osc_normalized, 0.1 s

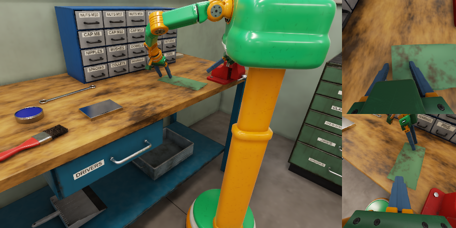R 221 144 979, 18 70 -69, 97 -25 1, 0. L 358 365 897, 46 -33 -83, -49 -87 8, 54. Camera -830 361 1293, 88 -3 -48, -1 -100 4

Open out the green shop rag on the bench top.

[-0.002, -0.002, 0.001, 0.000, 0.000, 0.000, 0.99, -0.001, -0.001, -0.008, 0.000, 0.000, 0.000, -0.35]
